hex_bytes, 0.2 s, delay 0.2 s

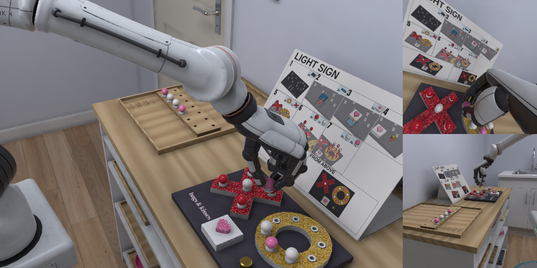R 146 523 632, -1 100 1, 99 0 10, 11, tips 21 49 176, 34 81 177, 8 82 178, -14 61 79, -31 59 72. Base. Camera 639, 0 54 84, 100 0 0

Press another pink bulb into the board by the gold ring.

79781F8C5800800800FFF800800800800800800800800800800800800800800800800800800
